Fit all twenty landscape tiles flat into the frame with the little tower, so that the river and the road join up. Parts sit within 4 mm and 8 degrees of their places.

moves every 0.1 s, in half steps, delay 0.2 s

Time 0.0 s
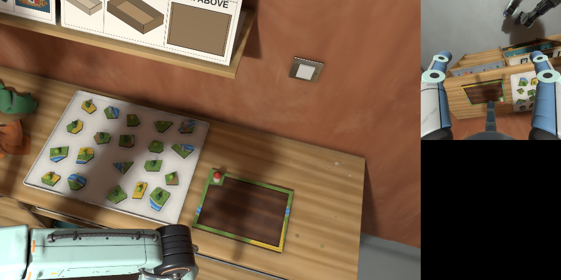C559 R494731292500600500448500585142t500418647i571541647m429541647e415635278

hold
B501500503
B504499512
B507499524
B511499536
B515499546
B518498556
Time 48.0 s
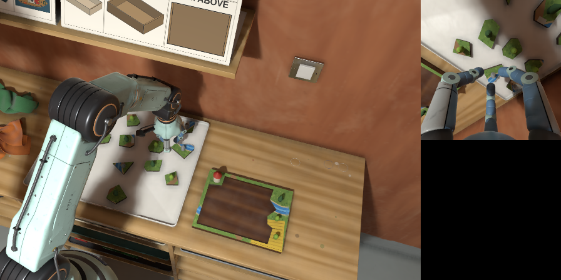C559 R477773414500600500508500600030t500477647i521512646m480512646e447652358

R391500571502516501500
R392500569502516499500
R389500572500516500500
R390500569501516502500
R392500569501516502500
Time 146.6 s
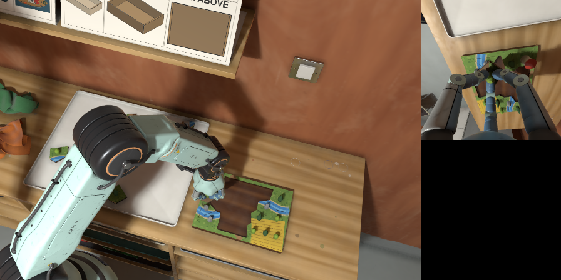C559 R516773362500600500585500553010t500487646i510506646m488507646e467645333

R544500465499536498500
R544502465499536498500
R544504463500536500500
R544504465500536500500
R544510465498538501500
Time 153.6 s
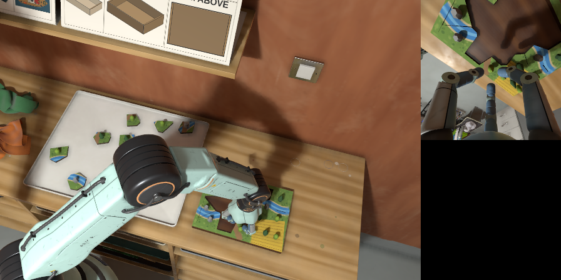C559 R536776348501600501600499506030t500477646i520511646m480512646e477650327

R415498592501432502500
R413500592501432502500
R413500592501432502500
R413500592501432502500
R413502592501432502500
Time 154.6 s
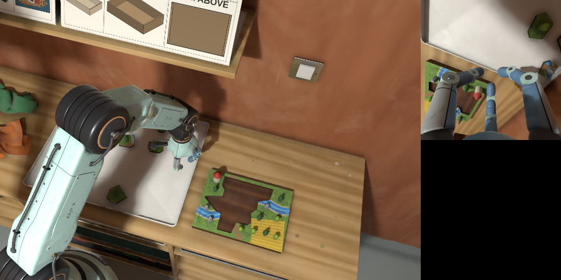C559 R490773399500600500523500597030t500477646i520511646m480512646e452649351

R413500592501432502500
R413500592502432501500
R415500592502434501500
R415502590501432502500
R419510584501434502500
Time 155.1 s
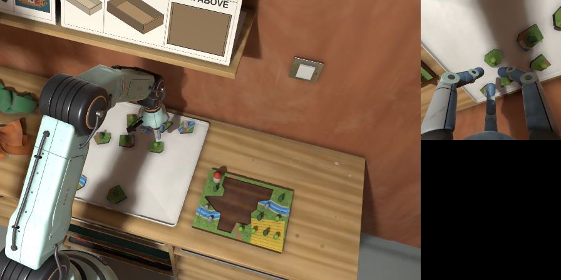C559 R466773425501600500458501591030t500477646i520511646m480512646e440657364

R429520575502438501500
R444530561502444499500
R458534545502452499500
R473528530502464501500
R482520519501476502500
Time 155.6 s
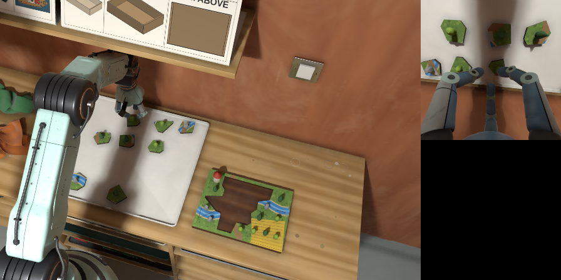C559 R447778445501600499415501553030t500477646i520511646m480512646e432670375

R492510508500488500500
hold
hold
hold
hold
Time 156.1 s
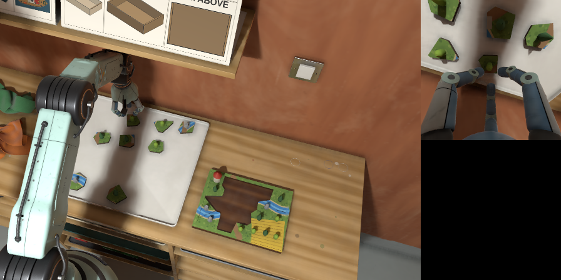C559 R444782449500600500408500539030t500477646i520511646m480512646e431673377

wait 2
R504516501
R507532502
R505544503
R501542504
R500536500
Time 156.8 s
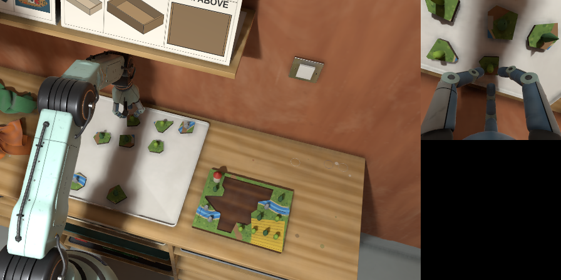C559 R445786449500600500408500539030t500477646i520511646m480512646e431677378

R500524500
R500512500
hold
hold
hold
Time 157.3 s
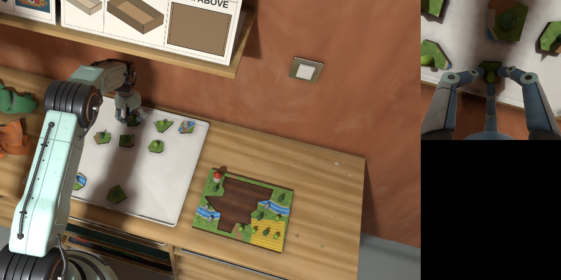C559 R445793449500600500408500539030t500477646i520511646m480512646e432680380

hold
Rt500504500i496498500m503498500
hold
Rt500504500i496498500
Rt500504500i496498500m503498500
Rt500504500i496498500m503498500
Rt500504500i496498500m503498500
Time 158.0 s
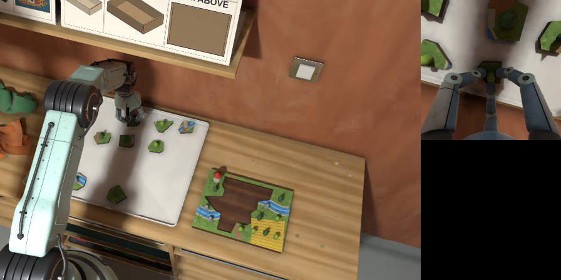C559 R445793449500600500408500539021t500482646i516509646m484510646e432680380

Rt500504500i496497500m503498500
Rt500504500i496497500m503498500
Rt500499500i500500499m503498500
Rt500504498i494496497m505497498
Rt500512493i484490490m514492491
Rt500516491i480488487m517490488
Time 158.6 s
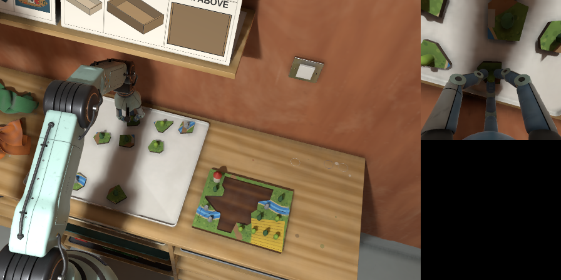C559 R445793449500600500408500539013t500485647i513507647m487507647e432680380

Rt500515492i481489488
R500492500500508500500t500514493m516491490
R500478500500524500500
R500460500500534500500
R501442498500536500500
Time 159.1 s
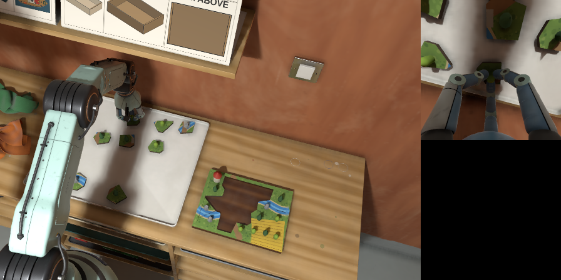C559 R445791449500600500412500547010t500487646i511506646m488507645e432679379

R514432490500538500500
R533434476500538500500
R552448463501538502500
R567470450501538502500
R576488444498538501500
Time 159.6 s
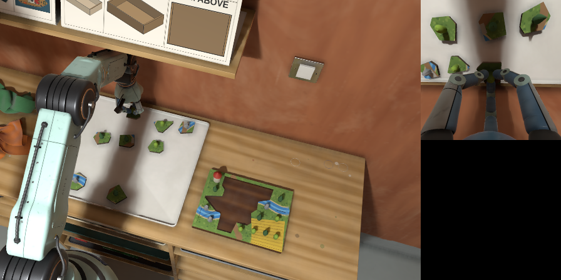C559 R451775445500600501433499575010t500487646i511506646m488507645e434666372

R578498445498536501500
R578500445498538501500m516490490
R578500443499538498500
R576500444499536498500i482489489
R578500445500538500500
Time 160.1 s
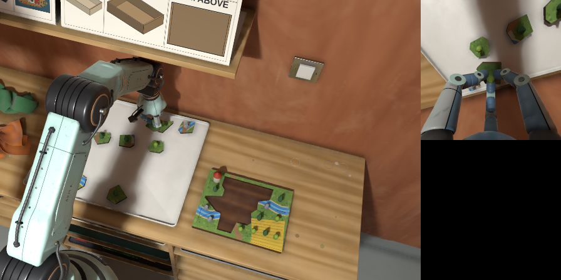C559 R472774429500600501464499593010t500487646i511506646m488507645e445659364

R578500445498538501500
R578500443498538501500
R576500444499538498500
R578500445499538498500
R578502443498538501500
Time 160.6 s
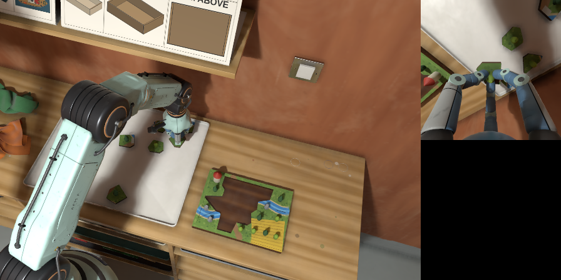C559 R493774413500600501499499600010t500487646i511506646m488507645e455657357

R578502443498538501500
R578500443499536498500
R578500443499536498500
R578500443500538500500
R578500443500538500500
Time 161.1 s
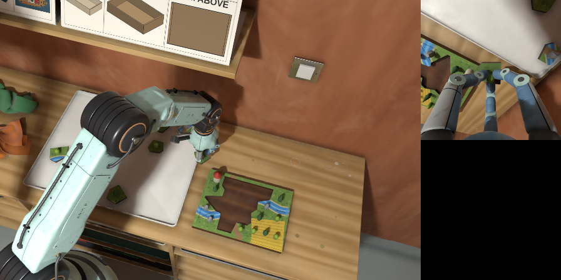C559 R514774398500600500534500594010t500487646i511506646m488507645e466657350

R573500449499538498500
R559502457499538498500
R545500469500536500500
R530500479500530500500
R517500487499522498500
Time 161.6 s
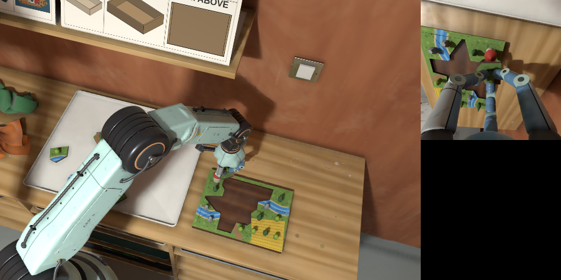C559 R531774385499600501565500576010t500487646i511506646m488507645e475660343

R507500494
hold
hold
hold
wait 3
R506518498500502500500
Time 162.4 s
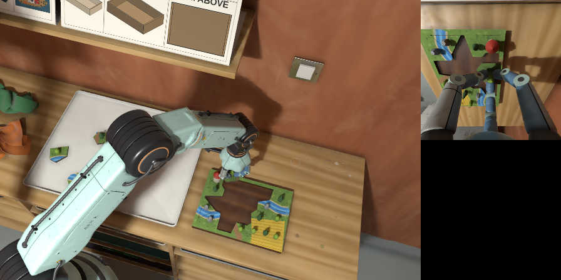C559 R534774383500600501572499570010t500487646i511506646m488507645e476660343

R510536497498504501500
R508550498499506502500
R504554499
R502548499
R502538499
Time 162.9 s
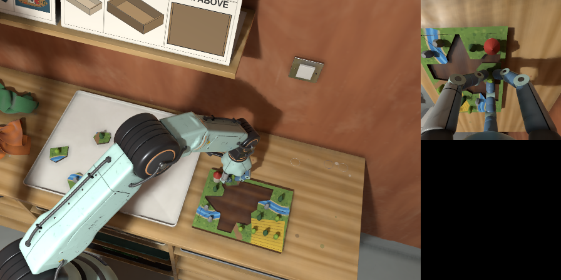C559 R535784383499600500574501567010t500487646i511506646m488507645e480667345

R500530500
R500520500
R497512503
R495506504
R493502506
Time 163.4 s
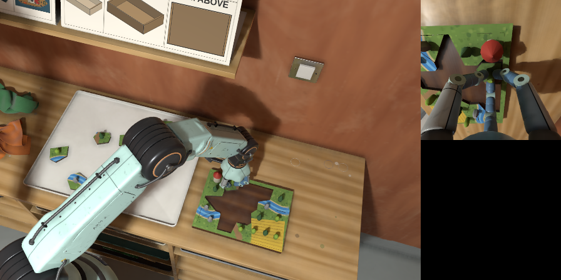C559 R535791383499600500574501567010t500487646i511506646m488507645e482671346

R493500506
R497502503
R498506501
R500506500500502500500
Rt500516491i480489487m518489488
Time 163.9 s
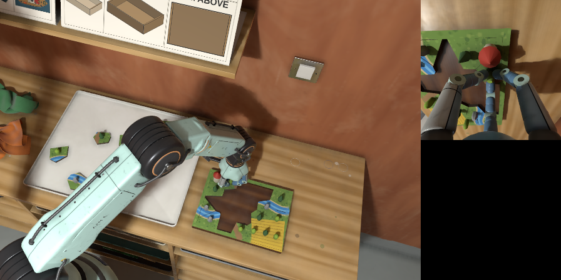C559 R534791384499600500574500567010t500487646i511506646m488506645e481671347

R500506500500500500500t500518490i478488485m521487486
Rt500520488i476487482m523486483
hold
hold
R500500500i476487483
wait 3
Rt500512494i485492491m515491491
Rt500502499i497498499m503498499
Rt500498500i501501500m499501500
Rt500497500i503502500m497502500
Rt500493500i508504500m494504500
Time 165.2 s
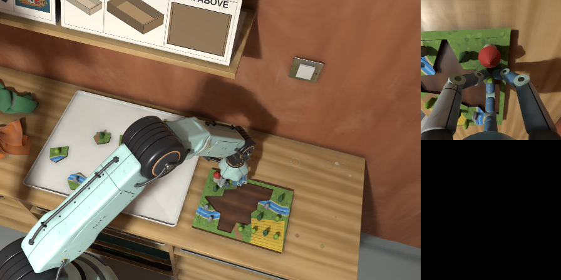C559 R534791384500600500574500567012t500485646i512506646m487507646e481671347

Rt500492500i509505500m493505500
Ri506504500m495503500
Rt500498501m498501501
R500494500
R500482500
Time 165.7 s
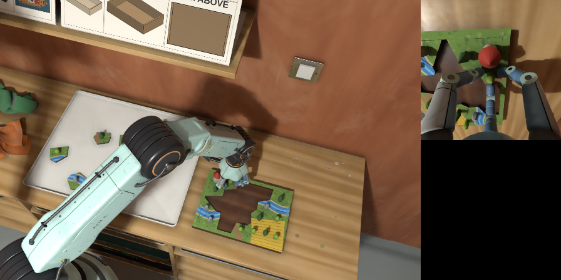C559 R534792384500600500574500567030t500477646i520512646m480511646e481671347

R500464500
R497444503
R487434514500498500500
R464438535500494500500
R444454553500490500500
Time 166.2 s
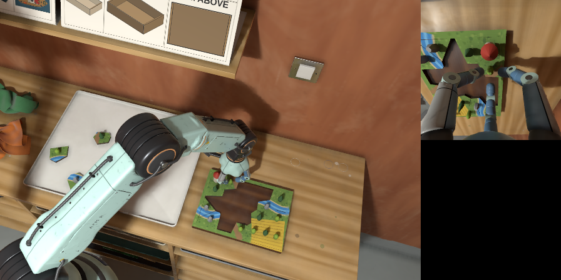C559 R533780385500600500574500567030t500477647i520512646m480511647e478664345

R433476564498488501500
R428492572498488501500
R426500572500486500500
R426500572501486502500
R426500570501488502500
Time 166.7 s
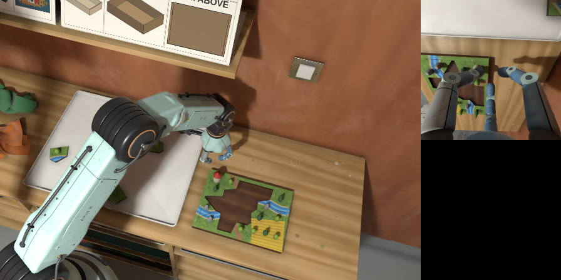C559 R515774403500600500566500575030t500477647i520512646m480511647e467660352

R426500570500488500500
R426500572502488499500
R428500570502488501500
R428498570501488502500
R426504570500488500500
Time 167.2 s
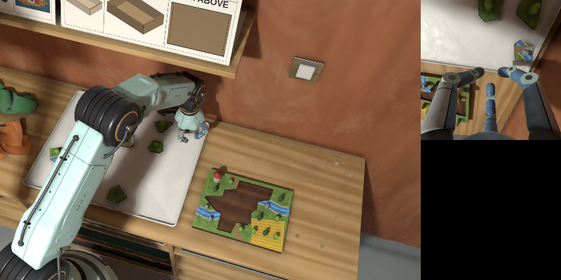C559 R496774422500600500557500582030t500477647i520512646m480511647e456663361

R428514570500488500500
R435522564501488502500
R446530552502486501500
R461532538502488499500
R474526526502490499500
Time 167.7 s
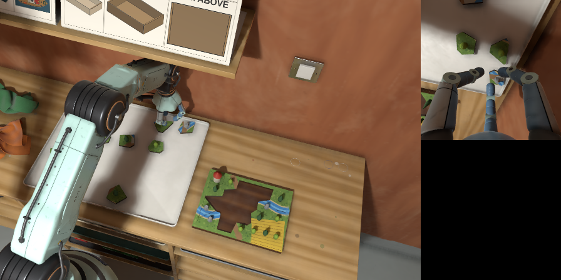C559 R478778440500600500547501588030t500477647i520512646m480511647e448672371

R483516515500492500500
hold
hold
hold
hold
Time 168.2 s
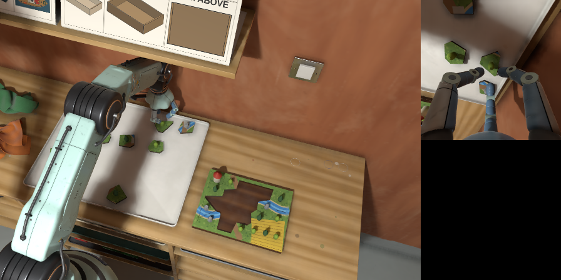C559 R474782444500600500542500591030t500477647i520512646m480511647e446676374

R501500502
hold
hold
R500518500
R500534500
R500542500
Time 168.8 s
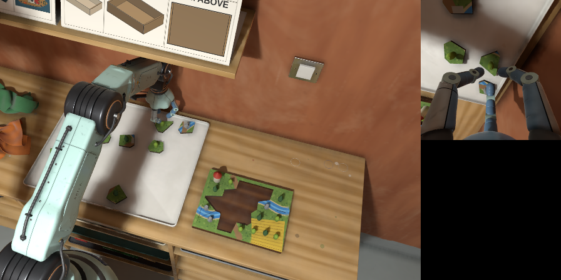C559 R474783444500600500542500591030t500477647i520512646m480511647e446677374

R501540502
R500534500
R499526498
hold
R500504500
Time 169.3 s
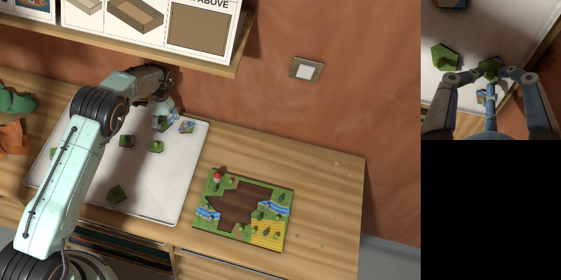C559 R474793444500600500542500591030t500477647i520512646m480511647e447683377

hold
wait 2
Rt500506500i497498501m505498500
hold
Rt500506500i496498500m505498500
Rt500506500i495497500m505497500
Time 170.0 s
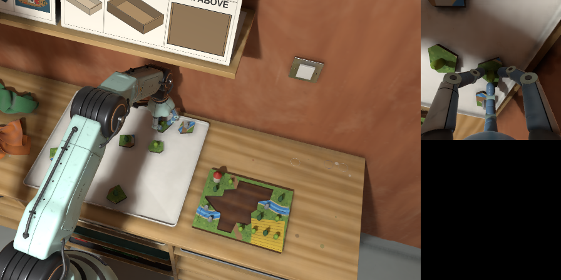C559 R474793444500600500542500591023t500482647i518511647m483510647e447683377

Rt500506500i495497500m505497500
Rt500506500i495497500m505497500
Rt500502499m505497499
Rt500508496i489494494m510494494
Rt500516491i480488487m519489487
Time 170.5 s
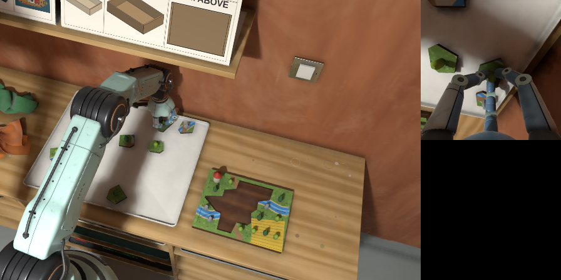C559 R474793444500600500542500591012t500488648i514508648m488507648e447683377

Rt500522487i473484480m526485480
Rm525486481
hold
Rt500519488m525487482
hold
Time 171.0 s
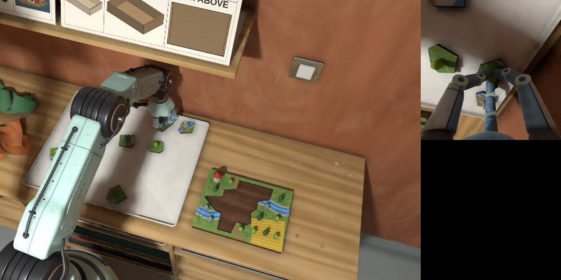C559 R474793444500600500542500591008t500490646i513507647m489506646e447683377

hold
R500490500
R500478500502496499500
R500464500502484499500
R500456500500472500500
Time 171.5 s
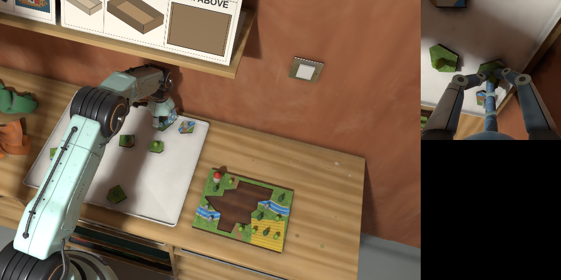C559 R474791444500600500541500591008t500490646i513508647m489506646e447681376

R503446495500464500500
R507442488500462500500
R516448475498462501500
R525462462498462501500
R530476452500462500500
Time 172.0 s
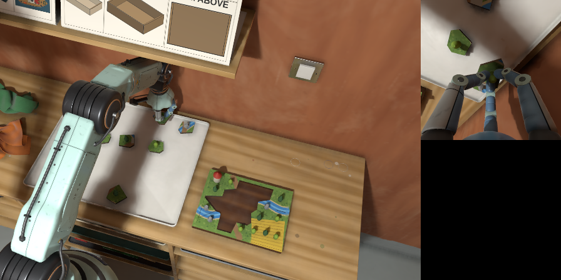C559 R475777441500600500510500600008t500490646i513508647m489506646e447671371

R533486447500462500500
R535494447500462500500
R535498447500462500500i474484480m525488482
R535500445498464501500
R537500444498464501500
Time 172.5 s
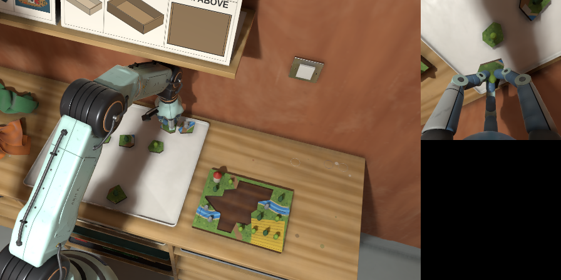C559 R484774427500600501474499597008t500490646i513508647m489506646e451662364

R535502447500462500500
R533500447500462500500
R535500445499462498500
R535500445499462498500
R535500445500462500500
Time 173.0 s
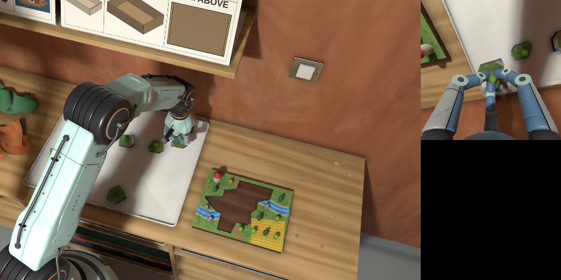C559 R493774412500600501442499582008t500490646i513507647m489506646e456656356

R537500444500462500500
R535500447498464501500
R535500445498464501500
R535500447499462498500
R535500445499462498500m526489482
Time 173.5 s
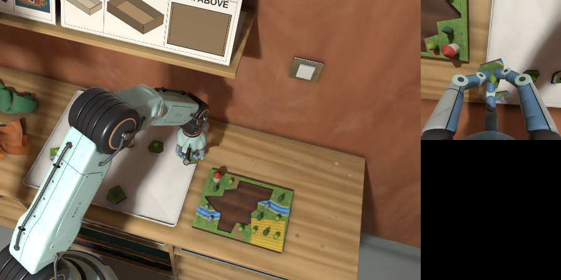C559 R503774397499600501418499557008t500490646i513507647m489506646e461652349

R535500445500462500500
R535502445500462500500
R535500447500462500500
R535500445500462500500
R535500445499462498500
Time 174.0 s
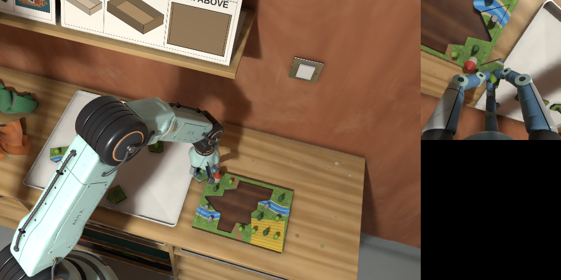C559 R512774382499600501403499524008t500490646i513507647m490506646e466650342

R533500447499464498500
R529500455500462500500
R525500462500462500500
R517500472498468499500
R510500483498474499500
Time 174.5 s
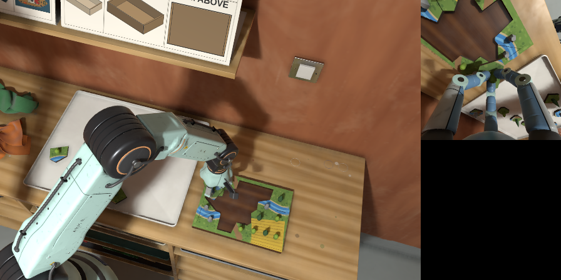C559 R520774369499600501401500488008t500490646i513507647m490506646e470649336

R504500493500484500500
hold
Rt500518489i473485480m526489482
R500500500
hold
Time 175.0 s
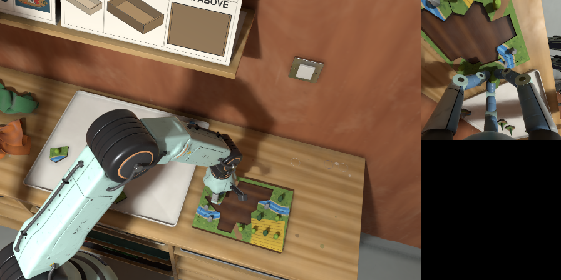C559 R522774366500600501403500476008t500490646i513507647m490506646e471649335

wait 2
R505518503500498500500
R509536504500496500500
R507548504500496500500
R504554501500496500500
R500550500
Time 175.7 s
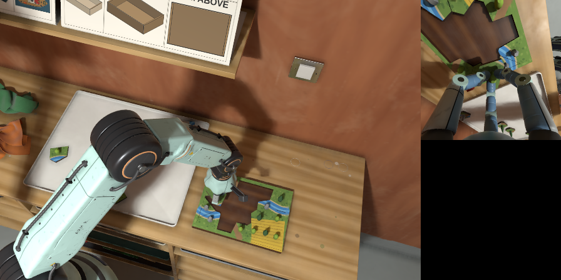C559 R523779367499600500403500474008t500490646i513508647m490506646e474653337

R500538500
R500524500
R500516500
R500510500
R500508500
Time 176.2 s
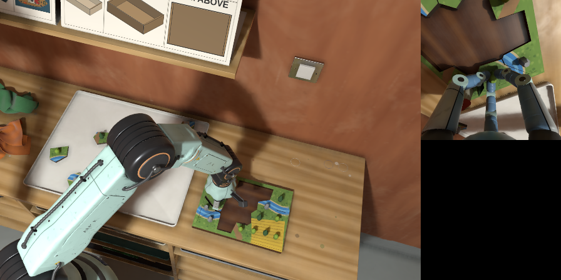C559 R523790367499600500404499473008t500490646i513508647m490506646e478659339

R498504501
R494502502
R492500500t501517490i472485479m526490482
R494500500
R496504501
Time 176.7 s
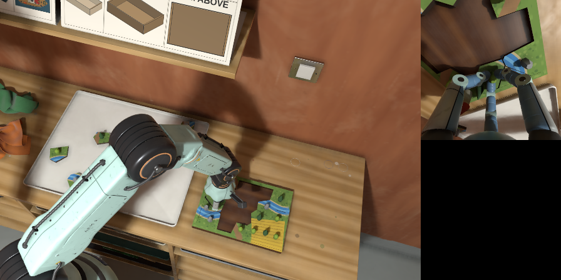C559 R522791367499600500404500473008t500490646i513508647m490506646e478659340

R498506501
hold
R498504499
hold
hold
hold
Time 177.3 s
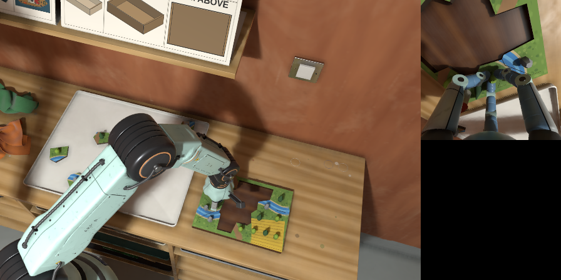C559 R522792367500600500404500473008t500490646i513507646m490506646e478659340

R500500500
hold
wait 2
Rt500511494i482490489m517494490
Rt500502499i497498499m503499499
Rt500498500i501501500m499501500
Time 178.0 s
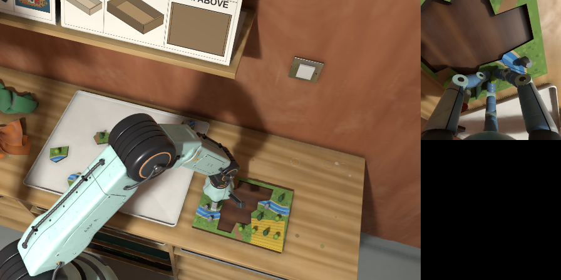C559 R522792367500600500404500473009t500490646i513508646m489506646e478659340

Rt500496500i503502500m497502500
Rt500491500i506504500m494504500
Rt500488500i508505500m491505500
Rt500492500i504502500m494504500
Rm497502500
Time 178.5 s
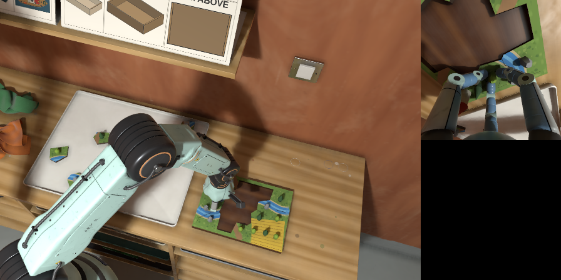C559 R522792367500600500404500473025t500480646i519511647m483510646e478660340

R500494500
R500480500
R498462501500506500500
R496442501500520500500
R484434511500530500500
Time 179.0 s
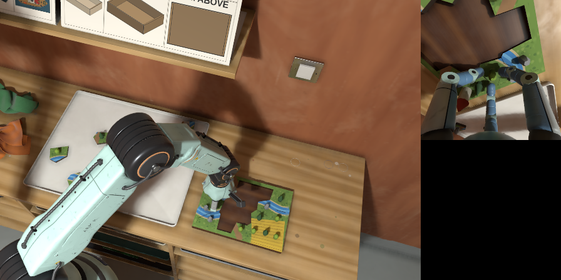C559 R522787367500600500403500474030t500477646i521512647m480512646e476657339

R458438530500534500500
R435454549498536501500
R423476559498536501500
R415492561498536501500
R415500561501536502500
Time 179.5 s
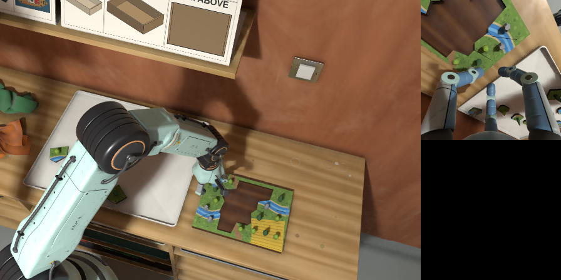C559 R509774377500600500400500506030t500477646i521512647m480512646e464647340

R413500561501538502500
R417500560501536502500
R416500563500536500500
R416500563500536500500
R416500563501538502500
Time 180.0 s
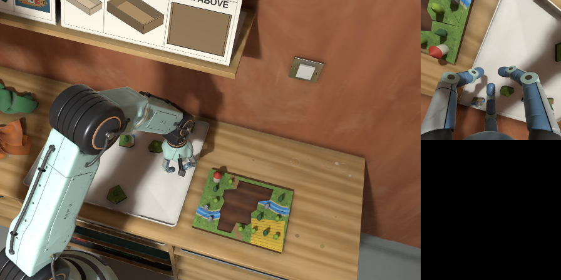C559 R486774393500600500408501539030t500477646i521512647m480512646e452646348

R415500561501538502500
R417500560501536502500
R416500563502536501500
R415502561502536499500
R417510560500536500500
